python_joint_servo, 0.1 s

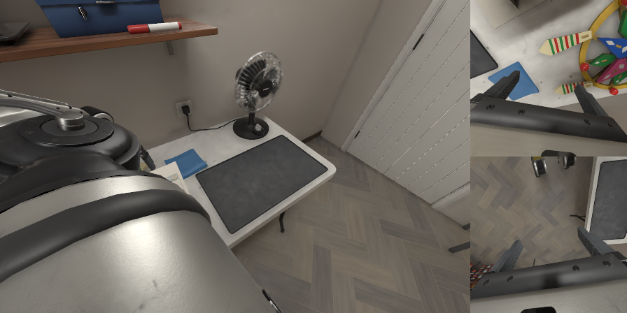R joints 104 32 -68 101 -71 116 -104, 385 -120 1201, 0 0 -100, 0 100 0, 110. L joints 67 133 -111 112 89 -43 25, 85 578 883, 9 8 -99, -73 68 -1, 110. Torso joints 456. Base. Head 49 46. Camera 93 61 1330, 46 52 -72, 75 -66 0
right.servo_j([1.808, 0.560, -1.185, 1.767, -1.244, 2.019, -1.820])
right.gripper.move(0.110)
left.servo_j([1.167, 2.317, -1.930, 1.957, 1.549, -0.747, 0.439])
left.gripper.move(0.110)
torso.move(0.456)
base.move(0.000, 0.000, 0.000)
head.move(0.849, 0.800)

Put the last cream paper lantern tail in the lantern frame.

right.servo_j([1.808, 0.560, -1.186, 1.766, -1.244, 2.019, -1.820])
left.servo_j([1.144, 2.302, -1.884, 1.982, 1.514, -0.769, 0.648])
head.move(0.848, 0.800)
